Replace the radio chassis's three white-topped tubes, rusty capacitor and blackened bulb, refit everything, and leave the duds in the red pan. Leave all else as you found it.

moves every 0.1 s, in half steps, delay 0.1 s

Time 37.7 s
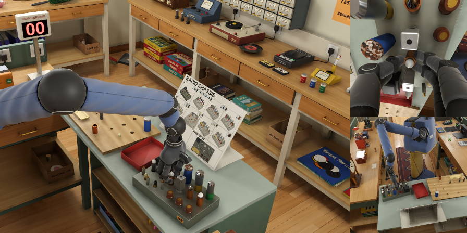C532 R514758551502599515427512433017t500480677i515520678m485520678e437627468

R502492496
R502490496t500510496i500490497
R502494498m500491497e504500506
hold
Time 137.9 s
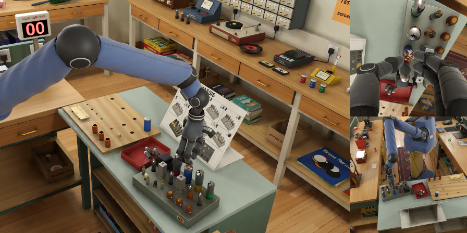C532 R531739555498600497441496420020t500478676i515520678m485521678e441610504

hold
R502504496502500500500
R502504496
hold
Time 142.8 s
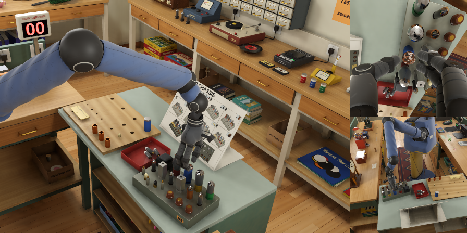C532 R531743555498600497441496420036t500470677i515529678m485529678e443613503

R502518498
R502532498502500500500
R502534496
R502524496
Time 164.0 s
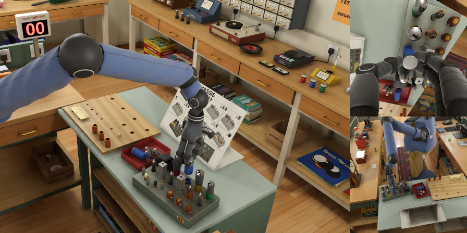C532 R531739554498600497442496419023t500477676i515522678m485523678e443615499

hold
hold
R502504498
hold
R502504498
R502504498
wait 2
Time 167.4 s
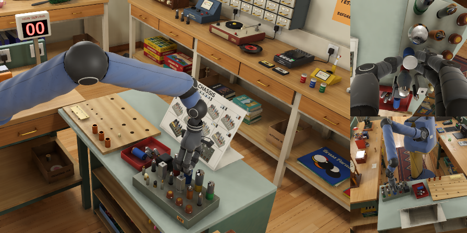C532 R531750554498600497442496419024t500476676i515522678m485523678e446620498

R502494498t500503499i500497499
R502492498m500498500
Rt500503499i500498499
hold
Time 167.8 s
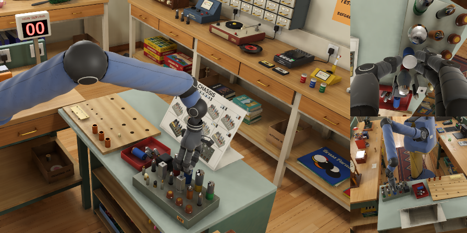C532 R531748554498600497442496419026t500475677i515523678m485524678e446619498

Rt500502499m500498499
Ri500498499
Ri500499499
Rt500501500i500499500m500499500
Rt500499500i500501500m500501500
Rt500498500i500502500m500502500
Rt500497500i500504500m500504500
Rt500496500i500505500m500505500
Rt500496500m500503500
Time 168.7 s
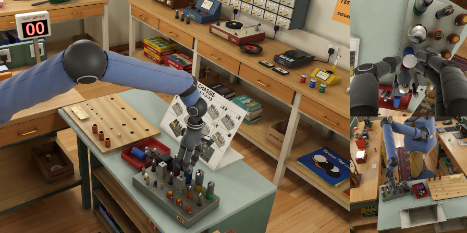C532 R531748555498600497442496419032t500472677i515526678m485527678e446619498

hold
R502502498t500499500
R500486498e501496510
R498470498500504500500
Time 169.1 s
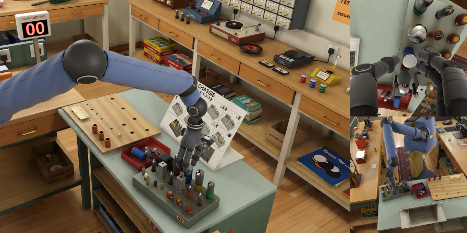C532 R531748555498600497442496419037t500469677i515529678m485529678e446619498

R482466493504514498500
R467470488506524496500
R457480483508530495500
R453492485510534493500
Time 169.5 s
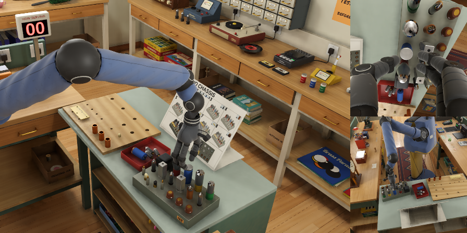C532 R526740553500600500432500427037t500469677i515529678m485529678e439616487

R451502487510534493500
R451504485508534493500
R451506485508534493500
R449508487508534493500
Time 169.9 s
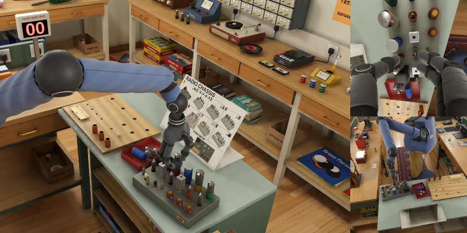C532 R515740551508599506415510448037t500469677i515529678m485529678e431619469

R449514485506534492500
R449520485504534492500
R453528485505534490500
R457536487504530492500
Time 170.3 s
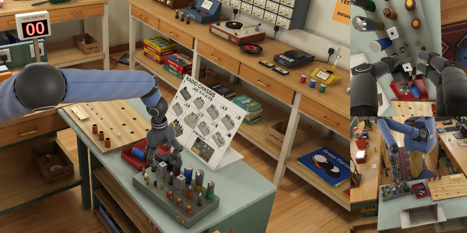C532 R503742548517598507406518472037t500469677i515529678m485529678e424622458

R471542490502522494500
R484542493502512496500e514520499
R496530496
R500512496500502502500
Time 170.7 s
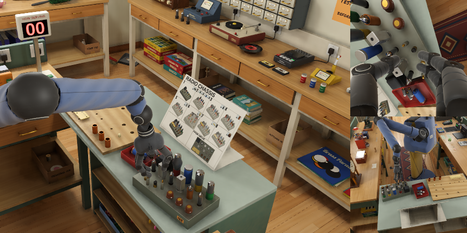C532 R497750547523597507404523486037t500469677i515529678m485529678e424626454

hold
R502502498500500500500
hold
Rt500507500i500495500m500506500
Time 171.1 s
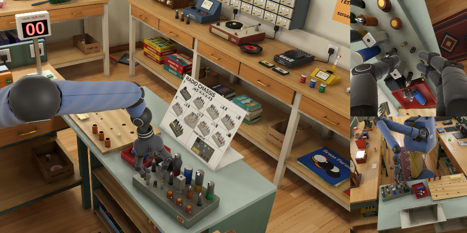C532 R497750547522597506404523487037t500469677i515529678m485529678e424626454

Rm500509502
Rt500507500i500495500m500509502
Ri500495500m500509501
Ri500496500m500509501
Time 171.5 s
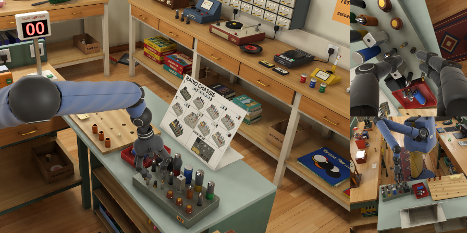C532 R497750547522597507404523487032t500477677i515524678m485538680e424626454

Rm500509501
Rm500509501
Rm500510500
Rm500510500
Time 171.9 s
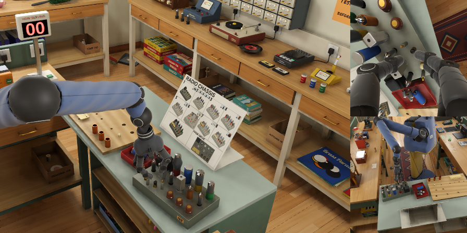C532 R497750547522597506404523487035t500478677i515521678m485549681e424626454

Rm500510500
Rm500510500
Rm500508499
Rm500507499
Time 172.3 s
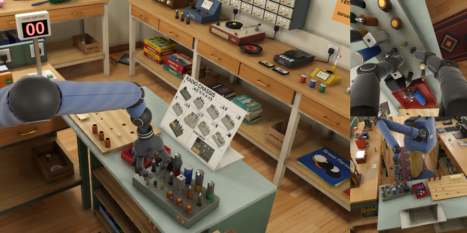C532 R497750547522597506404523487041t500478677i515521678m485561681e424626454

R502506496m500510497
R500520496
R500536496502498500500
R502546498
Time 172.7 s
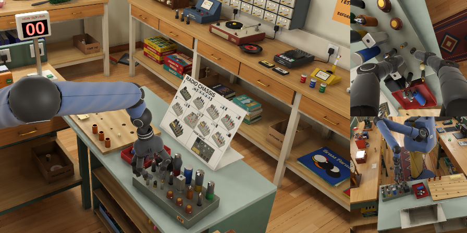C532 R497753546522597507404523487046t500478677i515521678m485571679e425627454

R502548498
R502538500
R500526500
R500512498
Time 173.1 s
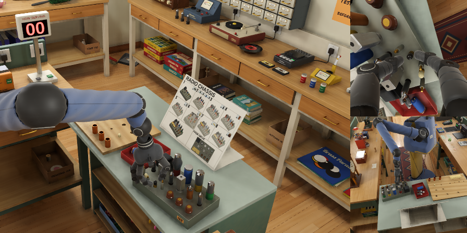C532 R497761546522597507404523486046t500478677i515521678m485572678e428631454

hold
R502504496
hold
Rt500512499i500490500
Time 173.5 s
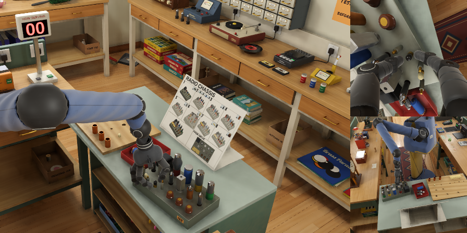C532 R497762546522597507404523486046t500478677i515521678m485572678e428631454

Rt500522492i500482493
Rt500523491i500482493
Rt500525487i500482492
Rt500526485
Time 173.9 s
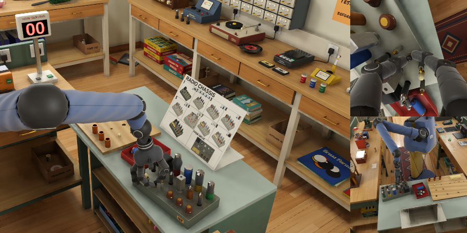C532 R498762546522597507404523486034t500487675i515515677m485572678e428631454

R498502498t500526484i500482492
hold
hold
hold
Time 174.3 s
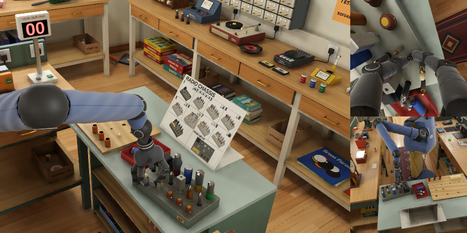C532 R498762546522597507404523486033t500489674i515516677m485572678e428631455

hold
R494502496500464500500
R493502492500428500500e483498485
R493502490500414500500e481496483
R495500488500412500500e486490493
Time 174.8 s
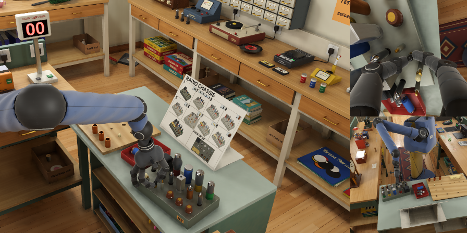C532 R497762546519597514414523455033t500489674i515516677m485572678e425631451

R495500488500412500500
R497500488502410500500
R499500486502408500500
R501500486500408502500
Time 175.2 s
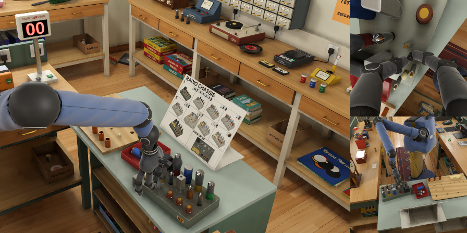C532 R496762546506597523461523411032t500489674i515516677m485572678e424626454

R503502486500408502500e526466560
R503502486502428500500
R503502488502466500500
hold
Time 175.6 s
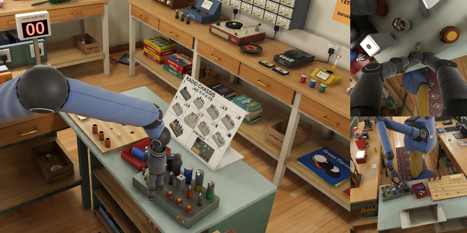C532 R496762545492597522516523404032t500489674i515516677m485572678e428621462

hold
Rt500503497i500505500
Rt500488499i500509500
Rt500490497i500510500
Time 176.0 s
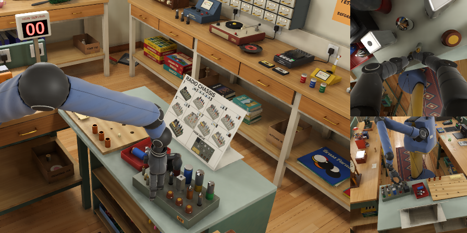C532 R496762544492597522517523404035t500487674i515518677m485572678e428621462

R504500494500500500500t500490497
R502502498t500495501i500499500
Rt500499504i500496501
Ri500495501
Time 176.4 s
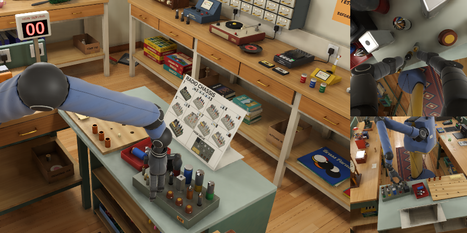C532 R496762543492597522517523404050t500476672i515525677m485572678e427621462

Rt500502503
hold
hold
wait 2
R500504500500538500500
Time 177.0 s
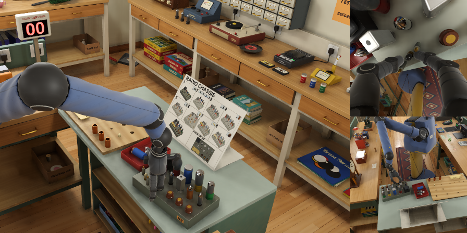C532 R496762544492597522517523404046t500478676i515521678m485572678e427621462

R500504502500578500500
R498502502500592498500e485534453
R500502504500592498500
R502504506500590500500
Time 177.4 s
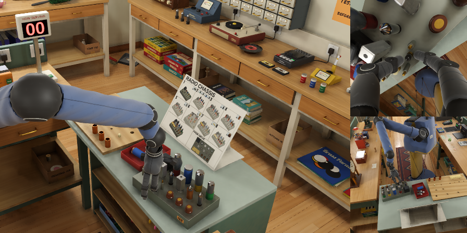C532 R496762544505597522465523409046t500478676i515521678m485572678e423628452

R504504506500588500500
R504504506500588500500
R506504504500588500500t500498501e527508522
R506504502500586500500
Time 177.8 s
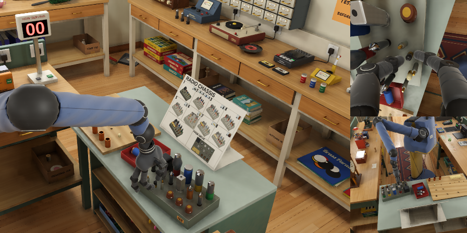C532 R497762546518597515416523451045t500479676i515521678m485572678e425631451

R504504500500564500500
R502504500498530500500
R502504498498508500500
hold
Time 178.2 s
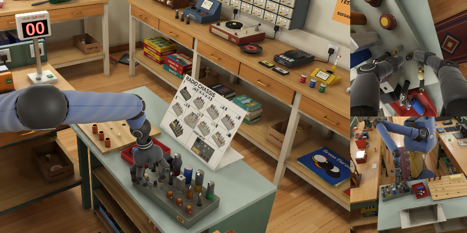C532 R497762546523597506404524486046t500478677i515521678m485572678e428631455

hold
hold
Rt500507500i500496501
Rt500513495i500491497
Rt500513495i500491497
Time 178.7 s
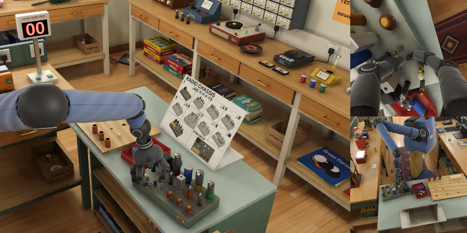C532 R497762546523597506404524486038t500484676i515517678m485572678e428631455

Rt500513494i500491497
R500502496t500513494i500491497
Rt500513494
Rt500512494i500491496
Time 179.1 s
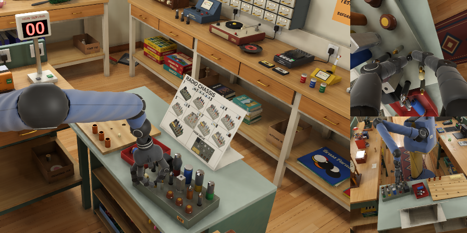C532 R497762546523597507404524486035t500487675i515515677m485572678e428631455

hold
hold
R496502494500464500500
R496502492500428500500
R497502490502416500500e483498485
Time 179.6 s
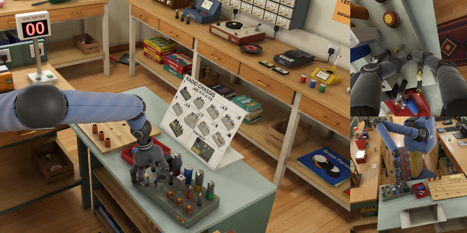C532 R497762546520597512411524461034t500487674i515515677m485572678e426630452

R497504490502414500500e489498491
R499504490500410500500e496490504
R499502490500408500500
R501504488500408500500
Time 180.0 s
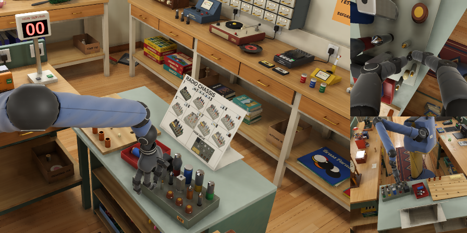C532 R496762545509597522454523414034t500487674i515516677m485572678e424628451

R501504488502408500500
R503504488502408502500
R505504490500428502500e525474552
R502504492500466500500e514488529
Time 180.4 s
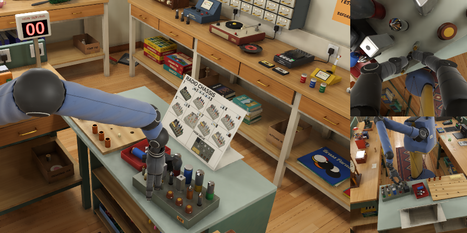C532 R496762544493597523514524404034t500488674i515516677m485572678e427622460

hold
hold
R502504494
Rt500495499i500504500
